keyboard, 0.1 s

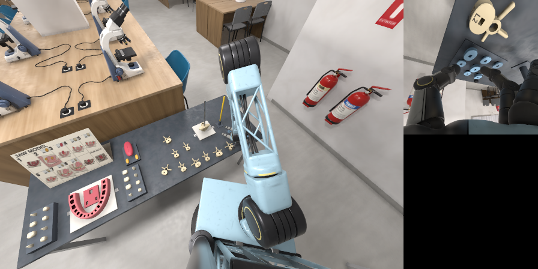R 297 923 566, 25 86 45, -85 -3 52, 44, tips 0 -35 176, 30 125 157, 0 32 178, -30 125 157. Camera 998, 0 84 54, 100 0 0

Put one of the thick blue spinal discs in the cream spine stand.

> f1
